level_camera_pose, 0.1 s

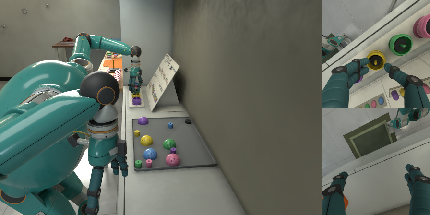R -111 375 416, 0 100 0, 23 0 97, 126, tips 0 -75 146, 12 74 147, -12 74 147. L -148 468 1413, 0 100 0, 50 0 87, 33, tips 0 26 146, 12 -24 147, -12 -24 147. Base. Camera 543, 1 38 92, 100 -2 0
R472594354500600500523500597126t500500500i500500500m500500500 L463617603500600500550500587033t500500500i500500500m500500500 B500500500

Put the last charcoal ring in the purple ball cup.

L465612600501600499544500590038t500502500i500497500m500498500
